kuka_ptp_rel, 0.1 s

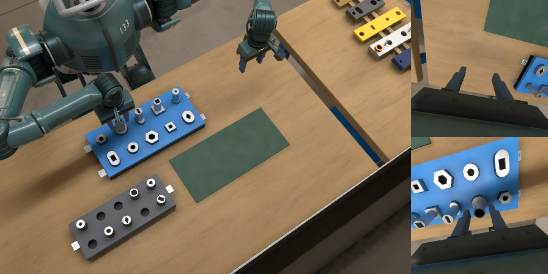R joints 110 32 -94 129 -72 84 -85, 297 -76 95, 0 0 -100, 1 -100 0, 42. L joints 114 79 -91 113 -76 109 -143, 360 379 156, 0 0 -100, 1 -100 0, 60. Torso joints 256. Base. Camera 882 -210 1253, -31 27 -91, 53 84 6

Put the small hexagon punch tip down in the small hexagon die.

R: PTP_REL {A1 0.17, A2 0.24, A3 0.15, A4 -2.45, A5 0.46, A6 1.07, A7 -2.48}
L: PTP_REL {A1 -0.03, A2 -0.12, A3 -0.03, A4 -0.09, A5 -0.01, A6 -0.01, A7 0.02}
